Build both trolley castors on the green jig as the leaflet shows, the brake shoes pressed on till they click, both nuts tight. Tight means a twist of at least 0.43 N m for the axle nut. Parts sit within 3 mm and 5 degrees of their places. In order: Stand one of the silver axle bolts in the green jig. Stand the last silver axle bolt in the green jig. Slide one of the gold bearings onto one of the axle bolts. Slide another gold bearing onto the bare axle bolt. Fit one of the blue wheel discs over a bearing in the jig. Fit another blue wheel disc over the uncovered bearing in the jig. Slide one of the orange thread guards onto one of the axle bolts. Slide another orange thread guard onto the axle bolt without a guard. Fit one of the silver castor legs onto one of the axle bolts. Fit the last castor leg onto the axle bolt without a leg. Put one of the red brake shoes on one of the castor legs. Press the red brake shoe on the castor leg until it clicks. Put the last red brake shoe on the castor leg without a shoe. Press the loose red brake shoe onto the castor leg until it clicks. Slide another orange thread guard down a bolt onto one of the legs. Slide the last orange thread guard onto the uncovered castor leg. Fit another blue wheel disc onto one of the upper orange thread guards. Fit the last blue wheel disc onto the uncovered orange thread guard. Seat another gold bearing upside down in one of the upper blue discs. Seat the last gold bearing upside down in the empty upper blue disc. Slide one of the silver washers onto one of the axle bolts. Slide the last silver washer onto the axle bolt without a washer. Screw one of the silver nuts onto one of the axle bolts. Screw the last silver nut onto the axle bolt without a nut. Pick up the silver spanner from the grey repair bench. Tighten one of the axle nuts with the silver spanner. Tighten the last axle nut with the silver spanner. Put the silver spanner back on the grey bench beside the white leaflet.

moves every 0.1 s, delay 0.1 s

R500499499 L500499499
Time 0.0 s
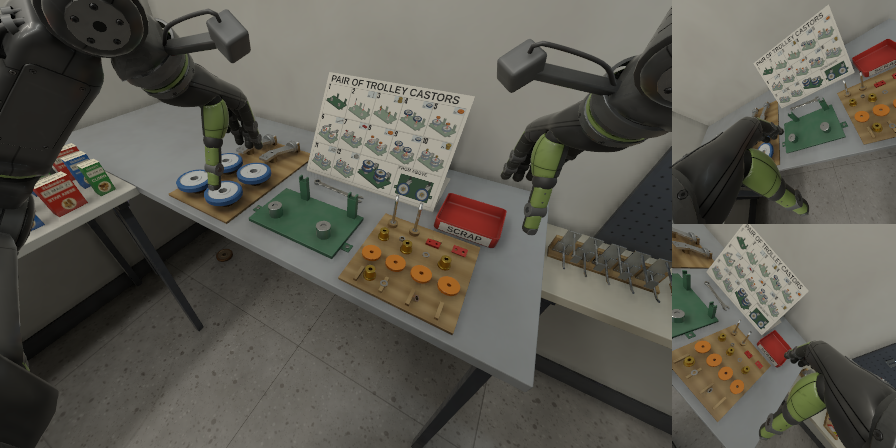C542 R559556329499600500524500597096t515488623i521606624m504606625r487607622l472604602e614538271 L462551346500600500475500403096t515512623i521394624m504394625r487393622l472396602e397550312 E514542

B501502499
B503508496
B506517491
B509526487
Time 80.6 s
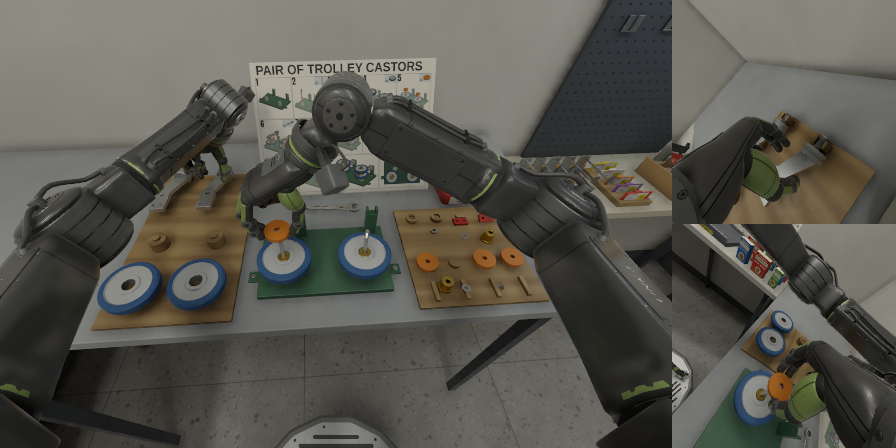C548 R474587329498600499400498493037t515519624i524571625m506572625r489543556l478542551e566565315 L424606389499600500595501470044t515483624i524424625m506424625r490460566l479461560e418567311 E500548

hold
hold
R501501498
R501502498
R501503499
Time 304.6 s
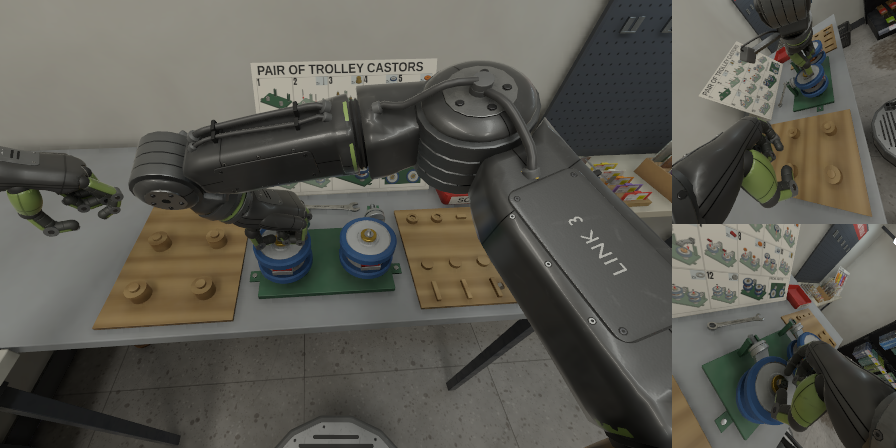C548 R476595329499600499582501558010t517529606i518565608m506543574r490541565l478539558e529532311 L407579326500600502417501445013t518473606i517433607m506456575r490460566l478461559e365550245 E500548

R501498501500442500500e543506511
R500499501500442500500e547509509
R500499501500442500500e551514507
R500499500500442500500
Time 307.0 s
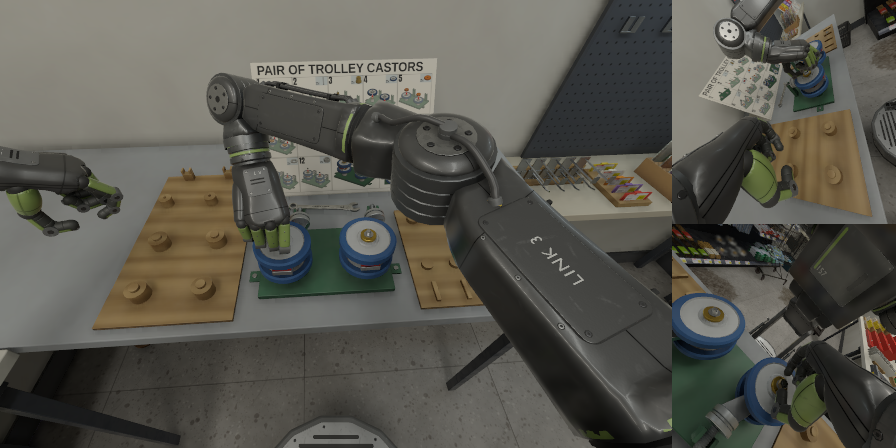C548 R475595329499600499538499407010t517529606i518565608m506543574r490541566l478539559e525544312 L407578325500600502417501445013t518473606i517433607m506456575r490460566l478461559e365550245 E500548

R502498499501480500500t500505500i500495500
hold
Ri500495500
R502500499i500495500
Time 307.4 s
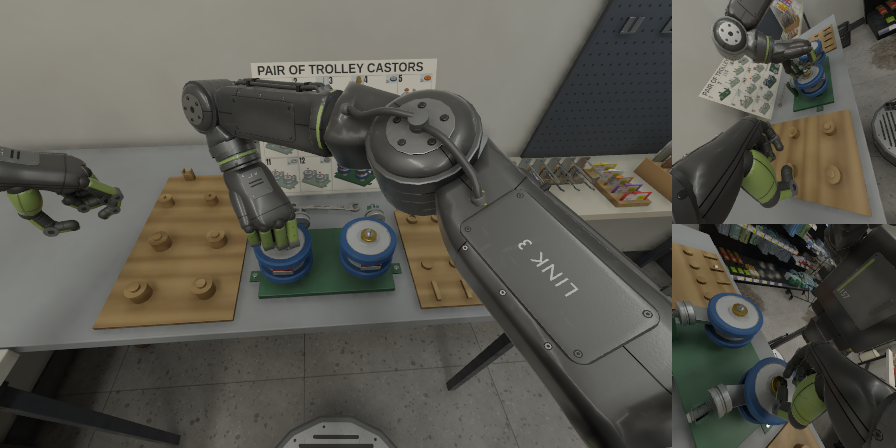C548 R475594329499600499559500419004t517533606i518561608m506543574r490541566l478539559e519537308 L407579326500600502417501445013t518473606i517433607m506456575r490460566l478461559e366550245 E500548

Rt500496500i500495500
Rt500499499i500499499
Rt501503498i501498498m500500498r500500499l501500499
Rt501506498i501496497m500500497r500500497l501500497
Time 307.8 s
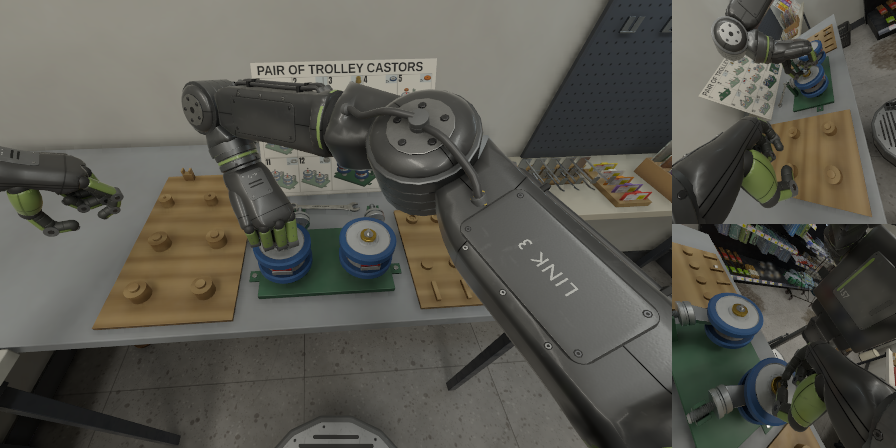C548 R475594329499600499558500419003t517532606i518557608m506543574r490541566l478539559e519537308 L407578326500600502417501445013t518473606i517433607m506456575r490460566l478461559e365550245 E500548

Rm500500497
Rt501505498i501493497m500500497r500500497l501500497
Rm500500497r500500497
Rt500505498m500500497l500500498
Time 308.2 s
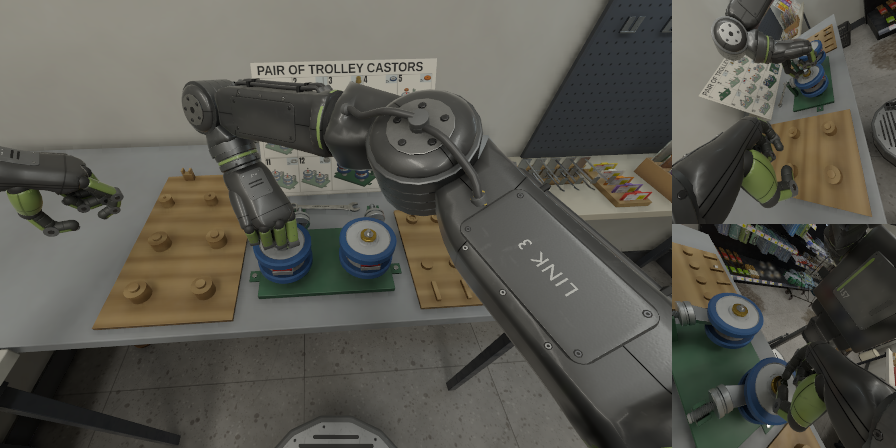C548 R475594329499600499558500419002t518534606i519558608m506543570r490541562l479539556e519537308 L407579326500600502417501445013t518473606i517433607m506456575r490460566l478461559e365550245 E500548

Rm500500497r500500497l500500498
hold
Rm500500497r499501497l500501498
R501500499500509500500
